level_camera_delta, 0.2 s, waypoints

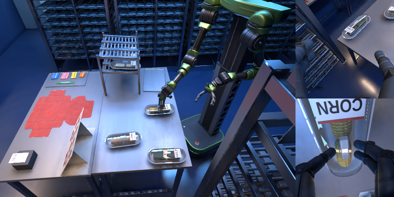R 116 1205 1157, -19 97 -13, 12 -11 -99, 33, tips 0 -26 145, 12 25 147, -12 25 147. L 428 965 965, -46 51 -73, -67 34 66, 116, tips 0 68 146, 12 -66 147, -12 -66 147. Base. Camera 1289, 0 69 72, 100 0 0

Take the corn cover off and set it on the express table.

R500502500500500500491t500504500i500495500m500494500 L499500500500500500499t500499500i500500500m500500500 B500500500
